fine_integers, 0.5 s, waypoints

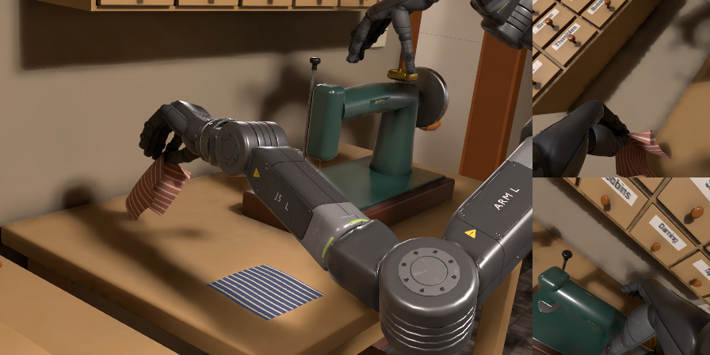R 473 1 272, 0 0 -100, 100 0 0, 96, tips 15 -12 123, 21 106 124, 4 106 125, -13 107 122, -28 104 102. L 587 400 134, 73 0 -69, -64 37 -67, 0, tips 15 -42 124, 22 -49 125, 4 -47 125, -12 -47 122, -28 -49 109. Camera -182 1167 445, 58 -76 -29, -78 -62 10
47264,112,27220,-22200,-22216,52,9600,1492,-1201,12307,2112,10563,12425,394,10631,12533,-1256,10666,12163,-2815,10435,10224,58703,39999,13413,-13497,19937,-5842,0,1485,-4158,12431,2180,-4914,12524,407,-4667,12495,-1225,-4720,12172,-2783,-4905,10930

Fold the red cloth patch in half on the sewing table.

47268,107,27220,-22202,-22218,30,9600,1492,-1200,12307,2113,10562,12425,393,10631,12533,-1256,10666,12164,-2815,10434,10224,58743,39978,13433,-13508,19955,-5844,0,1712,-5995,11622,2006,-3977,12106,469,-4157,12218,-1224,-4795,12170,-2772,-4933,10928
